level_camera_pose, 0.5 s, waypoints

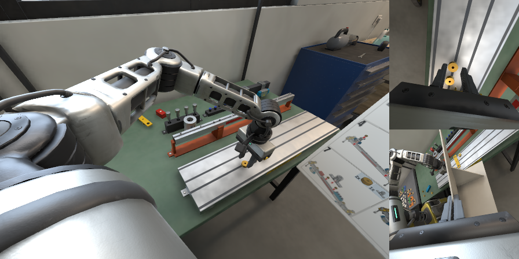R 490 124 101, -56 71 42, 83 49 28, 3. L 184 445 319, -3 100 2, -47 -3 88, 33. Base. Head 43 43. Camera 508, 0 68 73, 100 0 0
R622531275444571542583549528003 L546611330497600502453497588033 B500500500 E500500

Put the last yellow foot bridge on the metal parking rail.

R622531275444571542583549528000 L525596338497600503475496597048
